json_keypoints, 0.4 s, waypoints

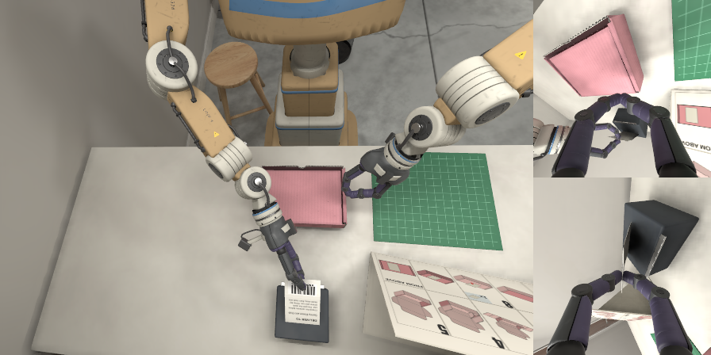R 670 0 937, 80 45 -41, -45 0 -89, 0, tips 0 -7 146, 0 6 146. L 470 111 944, 23 -42 -88, 34 88 -33, 0, tips 0 3 145, 0 -7 146. Base. Camera 659 20 1573, -33 -16 -93, -8 99 -15
{"right": {"points": [574.7, -53.5, 985.3, 674.8, 0.4, 945.5, 665.7, 0.4, 927.7], "thumb": [0.0, -6.5, 145.5], "index": [0.0, 6.1, 145.9]}, "left": {"points": [443.2, 160.9, 1049.2, 473.8, 119.5, 940.4, 467.0, 101.9, 947.0], "thumb": [0.0, 2.8, 144.9], "index": [0.0, -6.6, 146.1]}, "base": [0.0, 0.0, 0.000]}

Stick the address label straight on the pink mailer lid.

{"right": {"points": [575.6, -53.7, 996.8, 675.4, 0.0, 956.1, 666.1, -0.1, 938.1], "thumb": [0.0, 0.2, 142.5], "index": [0.0, -1.6, 142.4]}, "left": {"points": [443.0, 160.8, 1049.4, 473.6, 119.4, 940.6, 466.8, 101.8, 947.2], "thumb": [0.0, -25.9, 124.0], "index": [0.0, 35.2, 112.5]}, "base": [0.2, 0.2, 0.000]}
